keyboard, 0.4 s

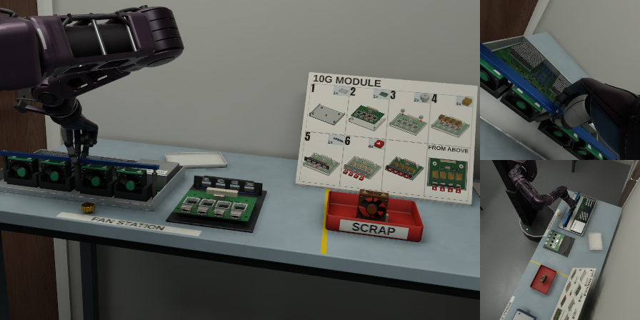R -345 364 1067, 3 100 -1, 19 0 98, 10, tips 12 28 104, 20 51 106, 5 51 105, -8 36 47, -18 35 43. Base. Camera 447, 2 31 95, 100 -5 0

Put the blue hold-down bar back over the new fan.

> f4 i1 j2 x2 thumb -1 -16 5 index 1 9 3 middle 1 7 2
